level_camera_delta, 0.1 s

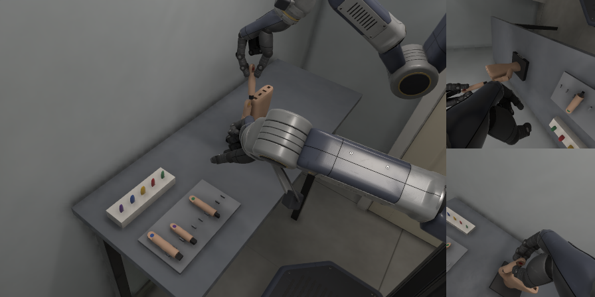R 102 394 666, 4 98 -20, -84 15 52, 7, tips 15 36 124, 24 57 125, 6 59 125, -9 40 59, -20 38 54. L 42 483 478, -68 67 29, -59 -26 -77, 16, tips 15 -25 124, 15 -68 126, 6 -43 74, -10 -40 66, -21 -39 59. Base. Camera 650, 6 69 72, 100 -9 0

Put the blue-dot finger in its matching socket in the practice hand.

R512493512516502506493t503523491i497488496m499488494r500500500l501500500 L470516465496497483499t500500500i500500500m500500500r500500499l500500500 B500500500
